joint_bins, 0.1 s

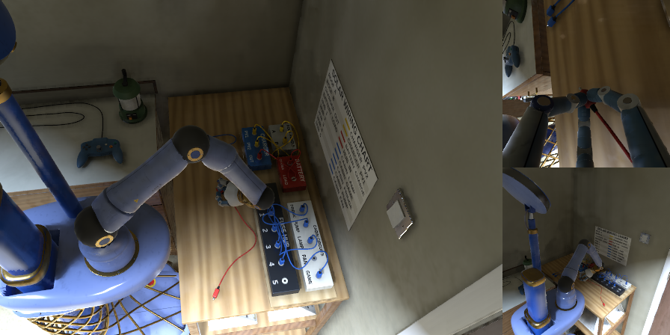R joints -24 53 -20 100 -122 -74 -161, 412 219 833, -45 57 -68, 43 -53 -73, 5, tips 0 -7 142, 11 3 144, -13 3 144. Torso joints 528. Base. Camera 350 -536 2098, 12 55 -83, 99 -15 4

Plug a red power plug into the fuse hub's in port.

128 128 128 128 128 128 128 0 128 127 128 127 128 128 128 128 128 128 128 128 128
